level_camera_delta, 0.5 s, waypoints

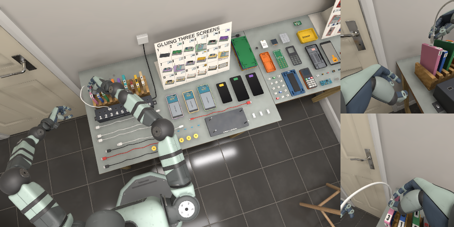R -378 1057 415, -72 65 -24, -27 6 96, 1, tips 12 30 104, 13 51 105, 6 37 55, -8 35 49. L -499 1146 315, 62 75 24, 36 0 -93, 13, tips 12 -22 104, 13 -57 106, 5 -36 62, -8 -34 56. Base. Camera 1253, 2 96 26, 100 -2 0

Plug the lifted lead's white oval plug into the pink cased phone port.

R499505501500500500499t501505499i500494498m500500500r500500500 L500500500t500500500i499501500m500500500r500500499 B500500500
